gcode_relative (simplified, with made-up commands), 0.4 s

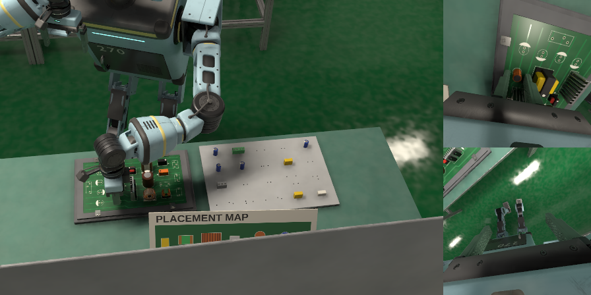R 270 -129 1149, 0 0 -100, 0 -100 0, 110. L 606 116 901, 0 0 -100, -94 -35 0, 28. Base. Camera 1500 529 2267, -64 -8 -76, -19 98 6

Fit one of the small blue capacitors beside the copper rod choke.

T2 G91 G1 X-26.8 Y42.9 Z40.2
